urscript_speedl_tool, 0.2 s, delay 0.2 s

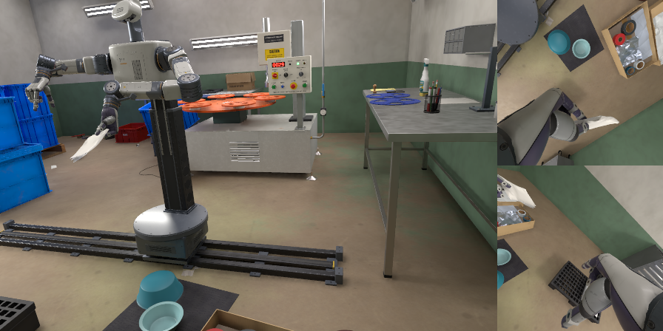R -968 133 1525, 0 100 0, -12 0 -99, 71, tips 15 -12 123, 15 104 124, 6 44 74, -10 40 67, -21 39 60. L -607 235 1252, -30 30 -90, -10 -95 -28, 0, tips 16 -36 125, 19 -49 125, 6 -45 63, -10 -43 56, -22 -42 51. Base. Camera 1146, -2 30 95, 100 7 0

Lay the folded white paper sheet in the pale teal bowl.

speedl(in_tool([0.000, 0.000, 0.000, 0.00, 0.00, 0.00]), a=5) # right
rq_move(66) # right
set_thumb([0.000, 0.000, 0.000]) # right
set_index([0.000, 0.000, 0.000]) # right
set_middle([0.000, 0.000, 0.000]) # right
set_ring([0.000, 0.000, 0.000]) # right
set_little([0.000, 0.000, 0.000]) # right
speedl(in_tool([0.000, 0.000, 0.000, 0.00, 0.00, 0.00]), a=5) # left
rq_move(255) # left
set_thumb([0.000, 0.000, 0.000]) # left
set_index([0.000, 0.000, 0.000]) # left
set_middle([0.000, 0.000, 0.000]) # left
set_ring([0.000, 0.000, 0.000]) # left
set_little([0.000, 0.000, 0.000]) # left
set_base([0.014, -0.093, -0.27])
